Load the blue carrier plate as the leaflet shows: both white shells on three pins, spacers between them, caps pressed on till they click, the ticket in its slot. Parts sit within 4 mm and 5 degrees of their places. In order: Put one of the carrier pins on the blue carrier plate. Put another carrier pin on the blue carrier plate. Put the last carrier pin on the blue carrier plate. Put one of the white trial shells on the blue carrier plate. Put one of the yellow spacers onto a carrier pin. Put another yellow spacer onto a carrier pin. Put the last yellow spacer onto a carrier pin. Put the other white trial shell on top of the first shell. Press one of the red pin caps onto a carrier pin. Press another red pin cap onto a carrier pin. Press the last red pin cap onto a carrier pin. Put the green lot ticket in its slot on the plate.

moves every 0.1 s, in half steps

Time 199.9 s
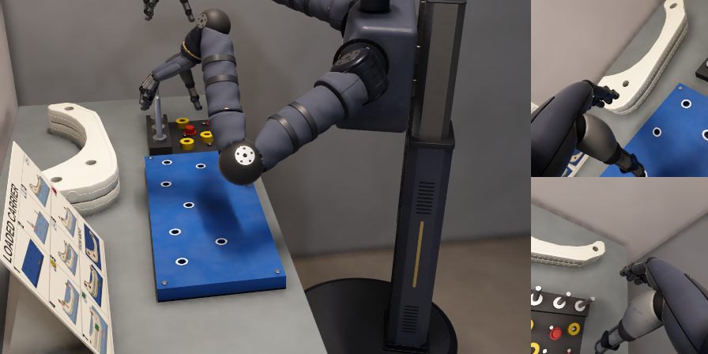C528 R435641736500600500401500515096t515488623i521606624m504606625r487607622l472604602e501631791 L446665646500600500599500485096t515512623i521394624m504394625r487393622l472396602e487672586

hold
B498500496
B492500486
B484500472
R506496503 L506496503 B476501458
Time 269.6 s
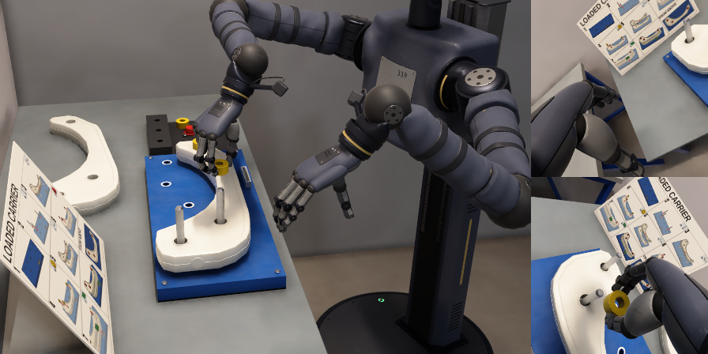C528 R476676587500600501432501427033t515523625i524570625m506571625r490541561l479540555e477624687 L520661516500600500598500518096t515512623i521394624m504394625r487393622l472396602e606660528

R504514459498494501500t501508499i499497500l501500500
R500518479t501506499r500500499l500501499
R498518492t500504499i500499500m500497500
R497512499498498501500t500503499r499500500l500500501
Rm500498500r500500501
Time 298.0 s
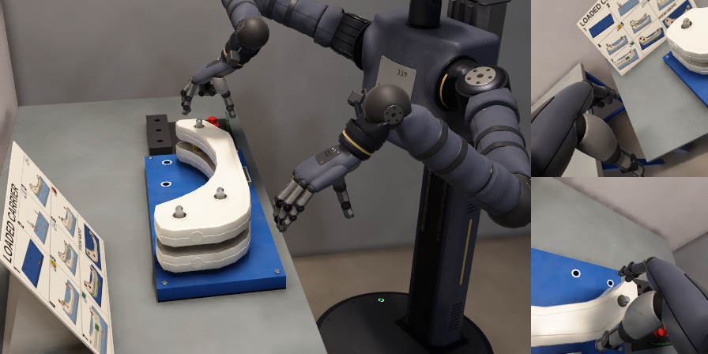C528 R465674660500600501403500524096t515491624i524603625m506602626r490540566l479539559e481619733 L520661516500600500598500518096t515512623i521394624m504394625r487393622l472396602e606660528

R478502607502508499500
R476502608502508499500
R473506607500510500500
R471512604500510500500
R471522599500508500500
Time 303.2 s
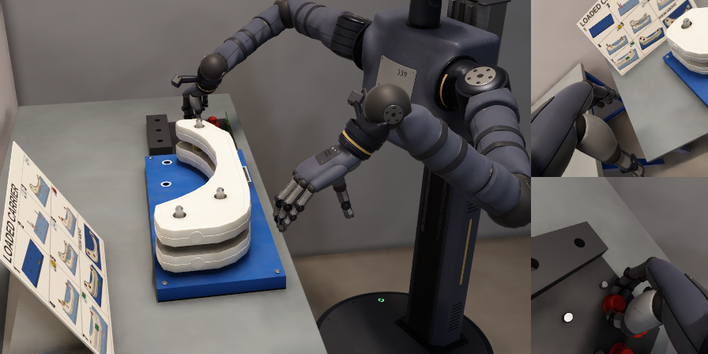C528 R448720744500600500448500586023t515528624i524565625m506567626r490540566l478539559e515649778 L520661516500600500598500518096t515512623i521394624m504394625r487393622l472396602e606660528

R501496502t501511497i499494499m500493498l501500499
R501488502t502525492i498487496m499485495r500500497l501501498
R501474502t504538483i497481493m499480491l500500497
R503456501t504534485i498484493m499481491r500500497
R501440497t503529488i498484494m500481491r500500497l500500498
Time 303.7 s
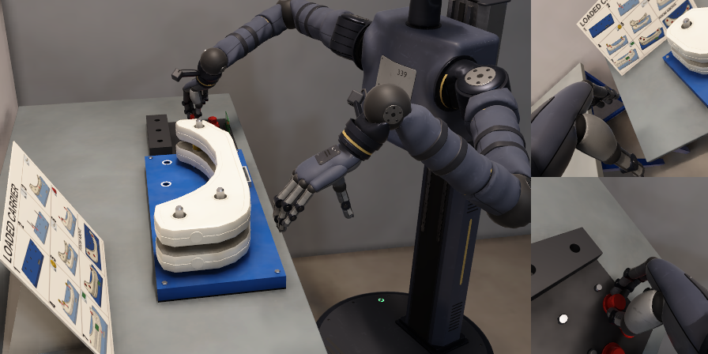C528 R448715745500600500448500586019t516531623i523563625m506567626r490540563l479539557e517649779 L520661516500600500598500518096t515512623i521394624m504394625r487393622l472396602e606660528

R501428486502496499500t501520493i498488496m500486494l501501498
R505424472502488499500t501514496i499492498m500488495r500500497l501501498
R506434458500478500500t501511497i499494499m500489496l500501498
R506450446500468500500t502511497m500493497r500501497l500500498
R508460438500464500500t502510498i499495499m500494498l500500498
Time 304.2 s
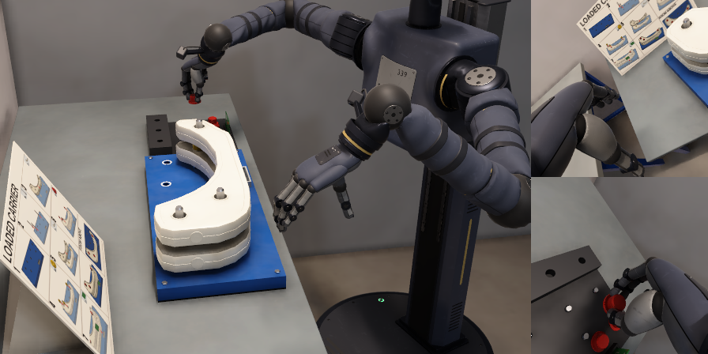C528 R449697736500600500436500577018t515530624i524562625m506564625r490540559l479540553e517649779 L520661516500600500598500518096t515512623i521394624m504394625r487393622l472396602e606660528

R510464432500464500500t501509498i499496499m500495498r500501498l500501498
R509464431500462500500t501507498i499497499m500496499
R511464430500462500500t501506498m500497499r500501499
R512464431499464498500t501505499i499498499r499502499
R510462432499464498500r499501500
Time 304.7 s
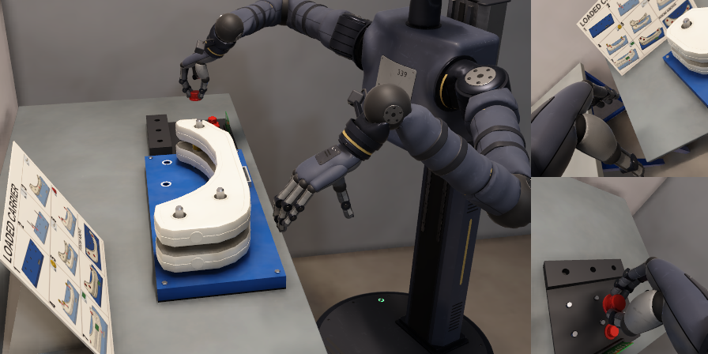C528 R452687717500600501413500550019t516529624i524563625m506564625r490542557l478541551e512646776 L520661516500600500598500518096t515512623i521394624m504394625r487393622l472396602e606660528

R508464429500462500500t500508498i499496499m500496499
R510466428500462500500t500510497m500495498r500501500
R509468431498464501500r500501499
R508470433497464499500
R509476431499464498500
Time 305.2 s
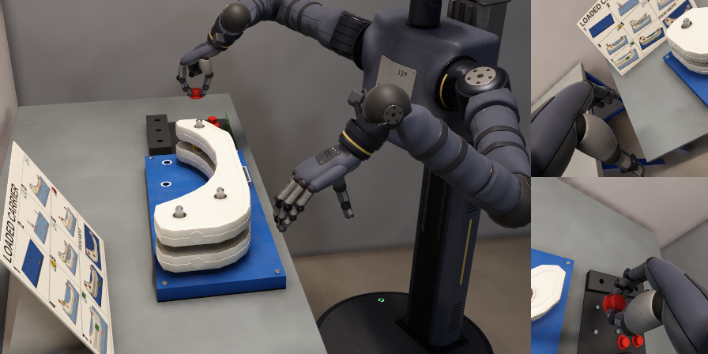C528 R455678698500600500401500517019t515530624i523563626m506564625r490543556l478541551e504641771 L520661516500600500598500518096t515512623i521394624m504394625r487393622l472396602e606660528

R510482425500464500500
R511488422500464500500i499495498
R510494421498464501500
R510498428498464501500t501510497e474478471
R508502438499468498500t501512497i499494498m500494498
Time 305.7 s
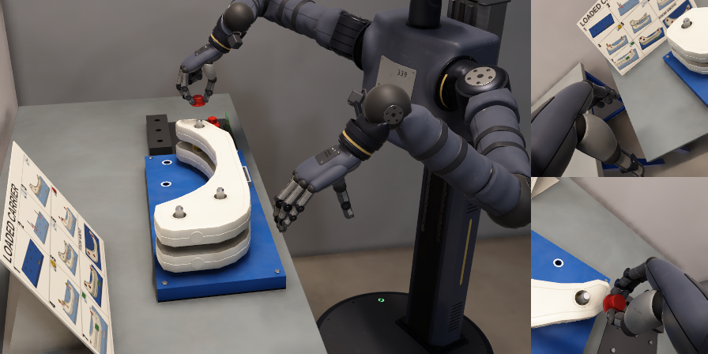C528 R458675677500600501402500483019t515530624i523563625m506564625r490543556l478541551e495635762 L520661516500600500598500518096t515512623i521394624m504394625r487393622l472396602e606660528

R508506457499478498500t501514496i499493498m500493498
R505514472498486501500t501515496i499492498
R503518485498492501500
R502518492t501514496i499493498m499493497
R501512497t500512497i499494498m499494497
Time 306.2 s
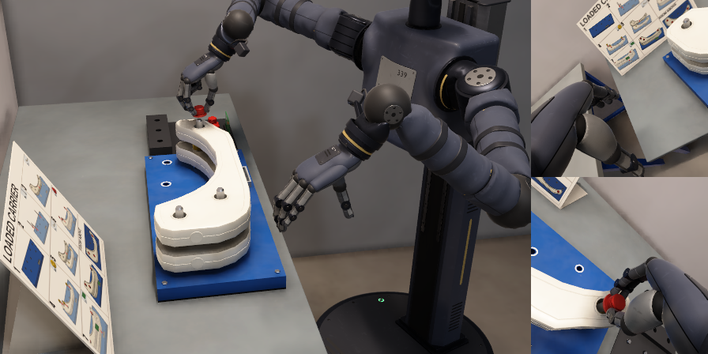C528 R459679670500600500405500470018t516530624i524563625m507564625r490543556l478541551e492634758 L520661516500600500598500518096t515512623i521394624m504394625r487393622l472396602e606660528

Rt500509498i499495499m500495498
Rt500508498
Ri499496499m500496499
Rt500507498
R499502498t500506499i500497499m500497499
